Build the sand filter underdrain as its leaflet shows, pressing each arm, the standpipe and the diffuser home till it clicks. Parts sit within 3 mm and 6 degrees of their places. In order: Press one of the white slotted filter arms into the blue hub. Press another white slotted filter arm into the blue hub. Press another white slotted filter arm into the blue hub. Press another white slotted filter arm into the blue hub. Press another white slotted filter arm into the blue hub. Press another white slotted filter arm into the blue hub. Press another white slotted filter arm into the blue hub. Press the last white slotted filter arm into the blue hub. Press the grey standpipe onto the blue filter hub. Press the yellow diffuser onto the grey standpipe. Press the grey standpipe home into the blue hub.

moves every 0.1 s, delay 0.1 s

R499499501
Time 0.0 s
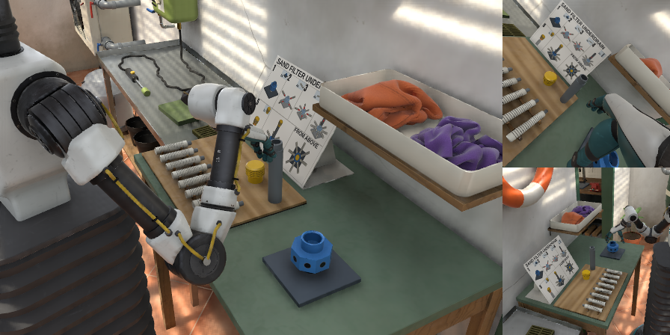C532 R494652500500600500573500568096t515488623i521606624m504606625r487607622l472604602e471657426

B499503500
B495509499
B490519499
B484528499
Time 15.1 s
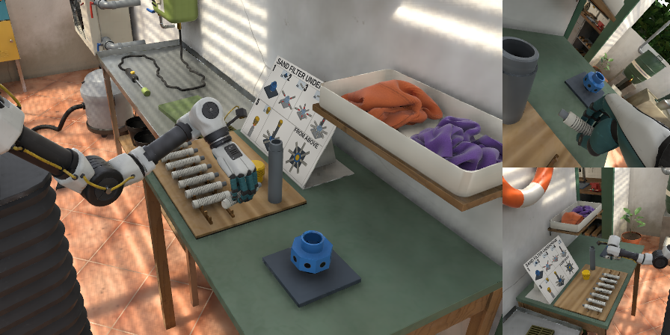C532 R496679508504600497572495431018t516530624i522562625m505563625r488563622l472558609e410655485

R547484465501472498500
R547485465501472499500
R547486464500473499500
R548485463500474498500
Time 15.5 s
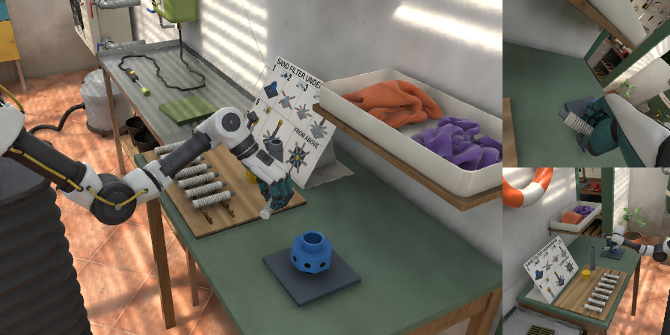C532 R515673494506600500593494463018t516530624i522562625m505563625r488563622l472558609e422654467

R547487461500474498500
R543490459499476497500
R539494455499477495500
R533502452500479493500
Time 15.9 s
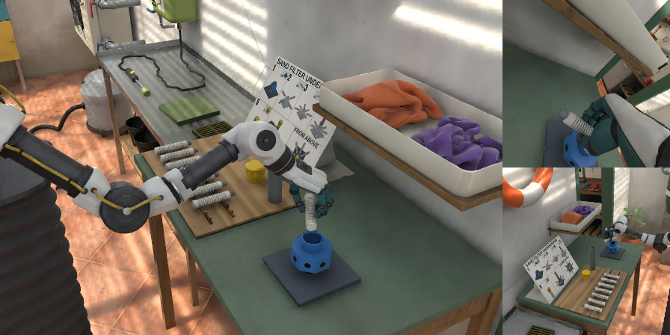C532 R535669478508600501600492499018t516530624i522562625m505563625r488563622l472558609e434645450

R528508448500480492500
R520516448501483492500
R513520451502486492500
R504526457502488493500t502522492i499487496r500497499
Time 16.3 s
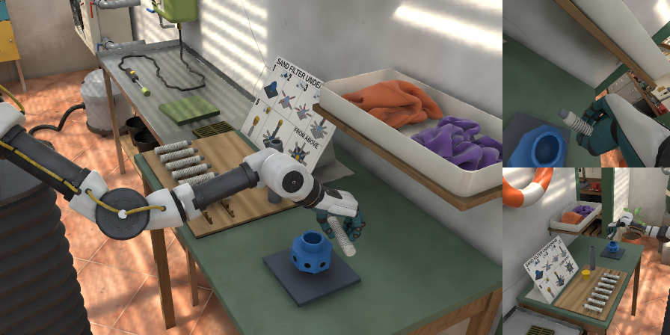C532 R547672458517599504595483527018t516530624i522562625m505563625r488563622l472558609e438638433

R498529465501490494500
R494529475501492495500
R493525483501494496500
R493521492501495498500
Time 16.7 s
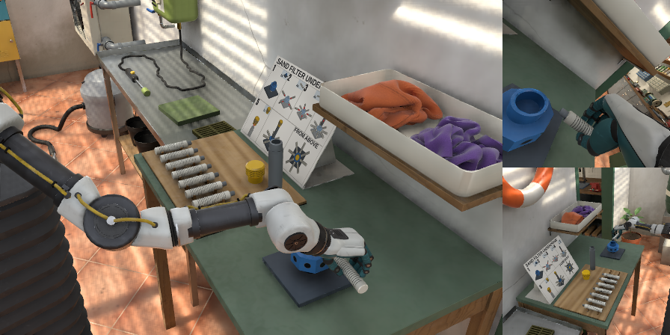C532 R549684443524597509588474541018t517530624i521563626m505563625r488563621l472558609e436635424

R494515499
R495507503
R496502502
hold
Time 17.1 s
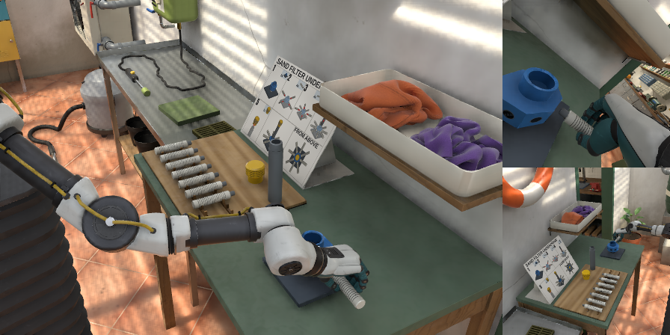C532 R547691441525596511585472544018t517530624i521563626m505563625r488563621l472558609e436636424

hold
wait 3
R497497501
hold
R497497501500500499500
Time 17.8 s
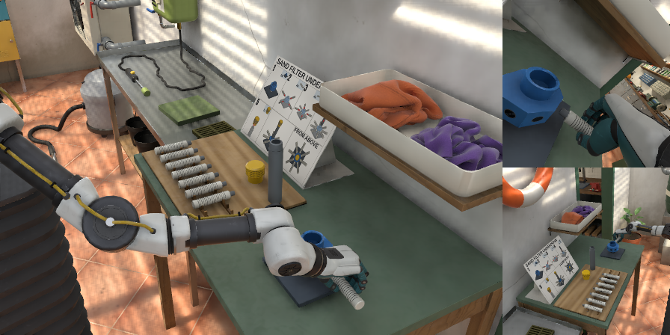C532 R547691441525596511585473544018t517530624i521563626m505563625r488563621l472558609e436636424

hold
hold
hold
R496497501499497500500t500521493i499485495
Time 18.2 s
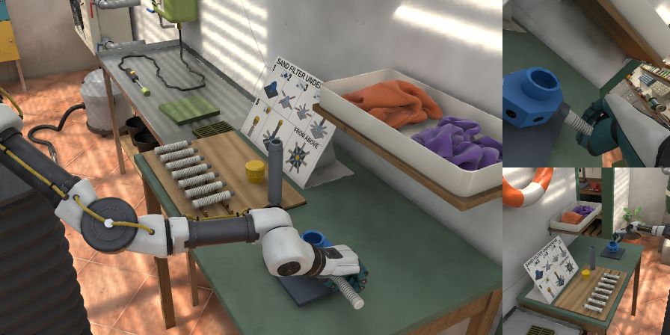C532 R547691442526596511585472544018t517530624i521563626m505563625r488563621l472558609e435636424

R495497502499495499500
R495497503499496499500
R495498503
R495498503
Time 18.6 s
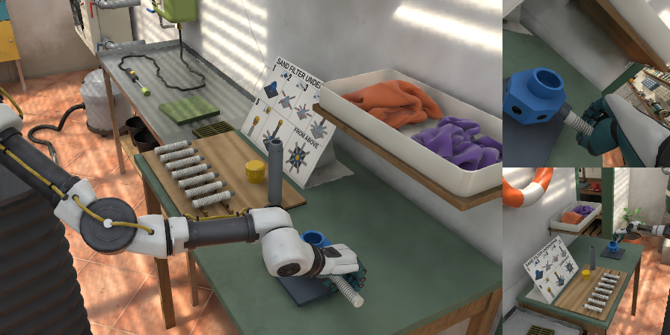C532 R546691442526596511583472548018t516530624i521563626m505563625r488563621l472558609e435636423

R495497503
R496497504
R496497504
R496498504
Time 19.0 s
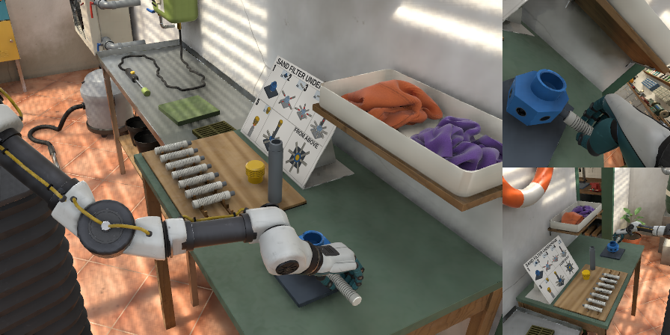C532 R545691443526596511583472549018t516530624i521563626m505563625r488563621l472558609e434637422

R496498503
R496498503
hold
R498497501
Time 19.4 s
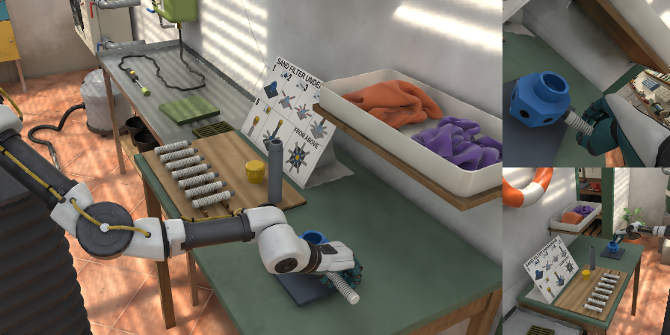C532 R545691445526596511583472549018t516530624i521563626m505563625r488563621l472558609e433638421

hold
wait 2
R497498503500499500500
R496498505
R495498506
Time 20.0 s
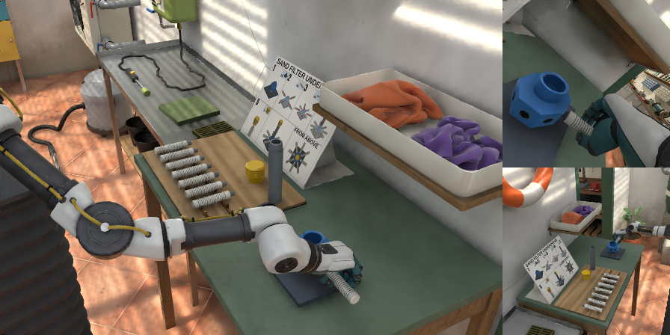C532 R545691445526596511583472549018t516530624i521563626m505563625r488563621l472558609e433638422

R495498506
R495498506
R495498506
hold
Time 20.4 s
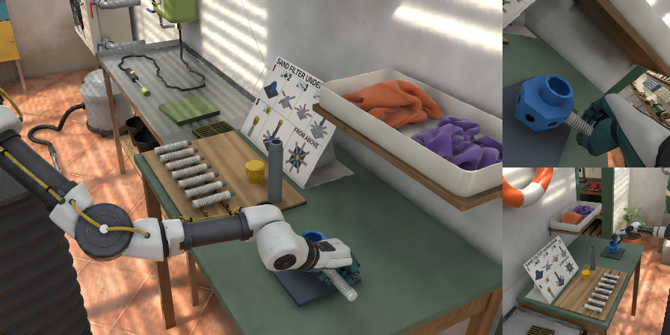C532 R544691447526596511582472549018t516530624i521563626m505563625r488563621l472558609e433639421

hold
R498498500500499500500
R499498498
R499498497
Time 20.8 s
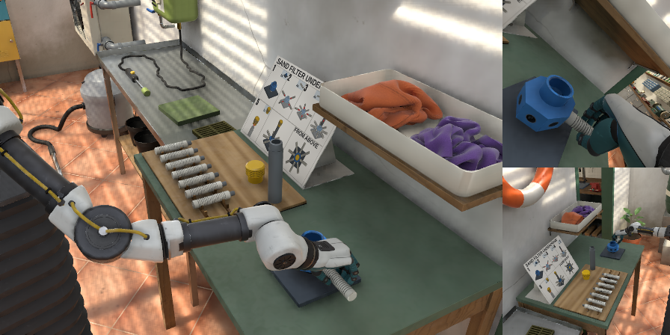C532 R544691447526596511582472549018t516530624i521563626m505563625r488563621l472558609e432639421

Rt499521493r500499500
hold
hold
hold
Rt499511497i500492498m500497499r500499500
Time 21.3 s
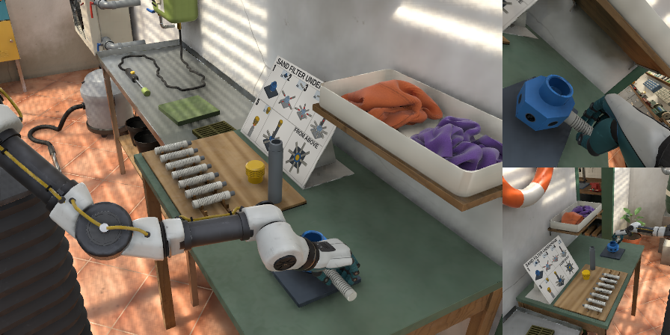C532 R544691447526596512582472550019t517530624i522563626m505563625r488563622l472558609e433638422

Rt499500500i500499500m500499500r500499500
Rt500498500i500502500m500502500r500502500l500502500
Rt500496500i500504500m500504500r500505500l500505500
Rt499492499i500510499m500508499r500510500l500513500
Rt499493500i499510499m500509500
Ri499505499m500505500l501510500
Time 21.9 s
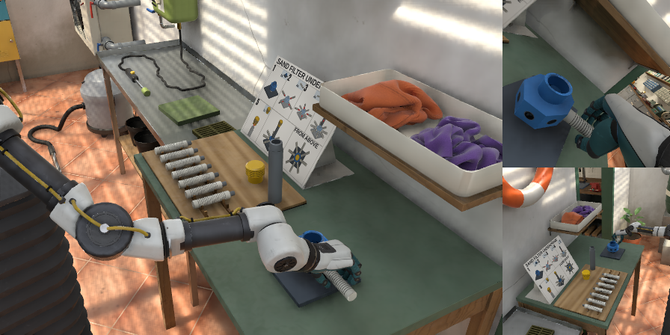C532 R544692446526596511582472550031t516524624i522570626m505569625r488570622l472567609e433638422

Rl500506500
R496488500t499500500i500498500
R492471499500498500500
R483459506500494501500
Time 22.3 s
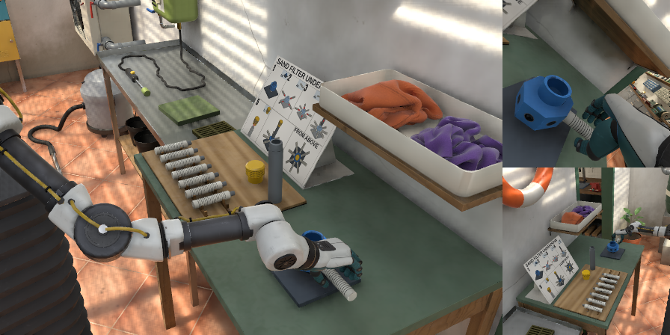C532 R543689446526596511582472550037t516521624i521573625m505572625r488573622l472575609e433638421

R473457522501488502500
R466464537502484503500
R464472547502483504500
R462480550501484504500
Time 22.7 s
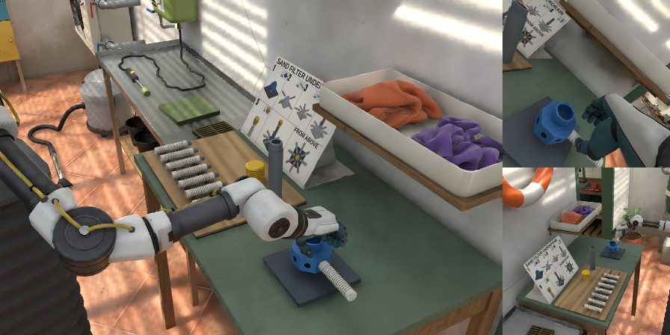C532 R533674456521596516573473563037t515521624i521572625m505572625r488573622l472575609e430631408

R461485552501485503500
R459489552501485503500
R457491551501485504500
R456492549501485503500
